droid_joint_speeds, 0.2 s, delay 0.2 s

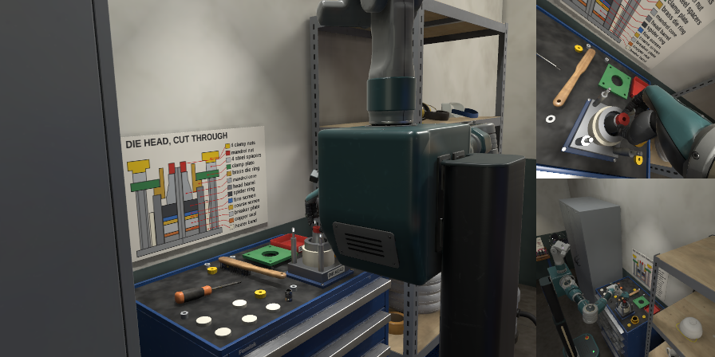R joints 103 88 -113 125 54 -58 58, 462 -333 146, 0 1 -100, 99 -16 0, 10, tips 14 30 124, 15 64 125, 7 45 63, -10 43 56, -22 41 51. Torso joints 850. Base. Camera -296 634 496, 69 -70 -16, -72 -70 -4

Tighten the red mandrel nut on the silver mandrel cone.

[0.12, -0.72, -0.08, -0.24, 0.46, -1.31, 1.99, 1.00, 0.000, 0.000, 0.000, 0.000, 0.000, 0.000, 0.000, 0.000, 0.000, 0.000, 0.000, 0.000, 0.000, 0.000, 0.000, -0.022, 0.000, 0.000, 0.00]
